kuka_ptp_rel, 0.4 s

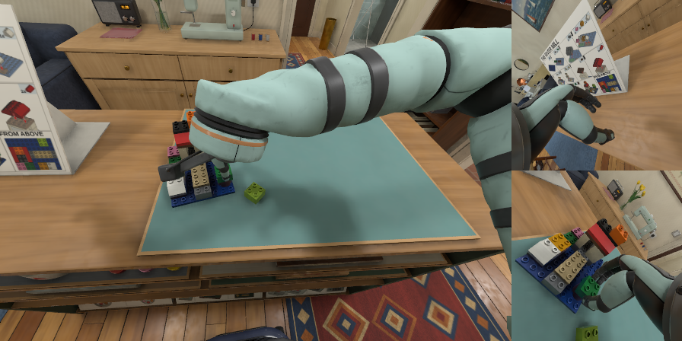R joints 125 47 -83 118 -138 97 -118, 497 5 57, -1 -4 -100, 99 17 -2, 31, tips 12 18 104, 18 61 105, 4 62 105. L joints 153 104 -103 136 130 -125 139, 437 322 151, 0 0 -100, -77 -64 0, 44, tips 12 -11 104, 18 -67 105, 3 -67 105. Torso joints 106. Base. Head -9 32. Camera 251 -12 346, 63 -13 -77, -14 -99 5

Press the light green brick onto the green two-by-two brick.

R: PTP_REL {A1 1.87, A2 0.65, A3 1.05, A4 -0.94, A5 2.37, A6 0.73, A7 -1.94}
R: GRIP(48.9)
R: SET_thumb({thumb_x 0.5, thumb_y -9.0, thumb_z 0.0})
R: SET_index({index_x 0.1, index_y 8.2, index_z 0.1})
R: SET_middle({middle_x 0.0, middle_y 8.1, middle_z 0.1})
L: PTP_REL {A1 -0.06, A2 -0.04, A3 -0.02, A4 -0.04, A5 -0.09, A6 0.08, A7 -0.06}
